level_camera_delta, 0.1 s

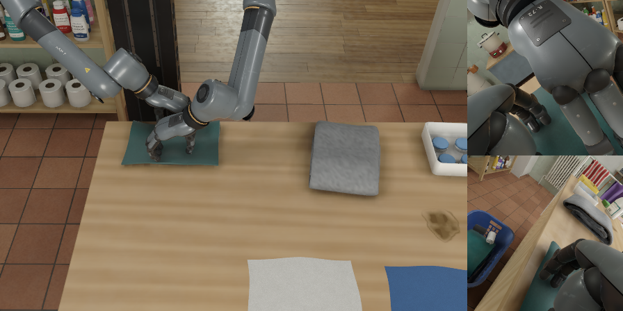R -143 921 1017, 2 100 0, 100 -2 -6, 57, tips 17 9 123, 27 82 125, 6 83 124, -16 82 121. L -146 920 927, -3 100 7, 100 3 -3, 57, tips 16 -9 123, 27 -82 125, 6 -83 124, -16 -83 121. Camera 1803, 0 71 70, 100 0 0

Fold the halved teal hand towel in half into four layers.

R500504500500500500481t500505500i500495500m500495500r500495500 L500504500500500500481t500495500i500505500m500505500r500505500
